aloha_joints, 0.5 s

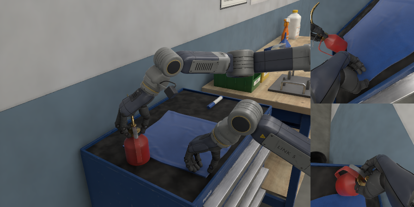R joints 32 82 -70 56 58 -66 9, 707 -257 112, 2 -14 -99, 98 17 0, 31, tips 16 24 124, 21 68 126, 3 71 126, -12 64 122, -28 65 109. L joints -35 45 -4 71 8 -78 -8, 513 -166 17, 0 0 -100, -68 74 0, 20, tips 15 -29 124, 21 -64 125, 5 -64 125, -12 -65 122, -28 -67 109. Torso joints 646. Camera 707 439 515, -9 -91 -41, -99 13 -6
[-0.618, 0.778, -0.064, 1.236, 0.139, -1.366, -0.132, 0.21, 0.015, -0.029, 0.124, 0.021, -0.064, 0.125, 0.005, -0.064, 0.125, -0.012, -0.065, 0.122, -0.028, -0.067, 0.109, 0.553, 1.426, -1.221, 0.969, 1.005, -1.157, 0.163, 0.32, 0.016, 0.024, 0.124, 0.021, 0.068, 0.126, 0.003, 0.071, 0.126, -0.012, 0.064, 0.122, -0.028, 0.065, 0.109, 0.646]

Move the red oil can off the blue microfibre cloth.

[-0.618, 0.777, -0.064, 1.234, 0.139, -1.368, -0.131, 0.23, 0.015, -0.029, 0.125, 0.022, -0.064, 0.125, 0.004, -0.066, 0.125, -0.013, -0.064, 0.122, -0.028, -0.067, 0.109, 0.550, 1.446, -1.208, 0.969, 1.013, -1.180, 0.160, 0.16, 0.017, 0.046, 0.118, 0.020, 0.054, 0.122, 0.005, 0.060, 0.123, -0.013, 0.060, 0.121, -0.028, 0.063, 0.109, 0.646]
